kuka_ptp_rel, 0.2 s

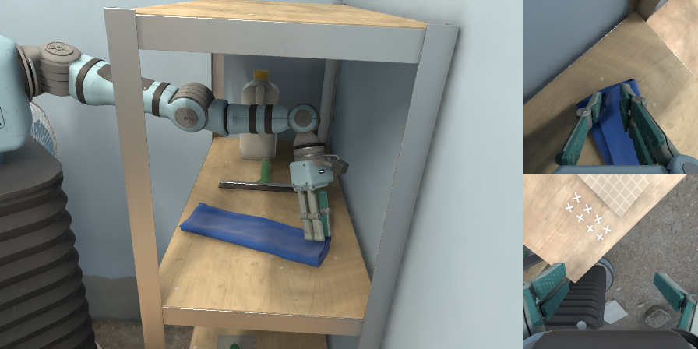R joints 70 0 45 0 -115 0, 553 -212 245, 0 0 -100, 0 -100 0, 120. L joints 68 39 23 35 -80 146, 548 511 203, 42 -14 -90, 0 -99 16, 28. Torso joints 486. Camera 944 -50 647, -65 63 -43, 68 73 4

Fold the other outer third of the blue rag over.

R: PTP_REL {A1 -0.12, A2 0.00, A3 0.31, A4 0.00, A5 -0.17, A6 0.00}
L: PTP_REL {A1 -3.06, A2 1.44, A3 8.01, A4 2.21, A5 -3.38, A6 2.53}
L: GRIP(33.8)
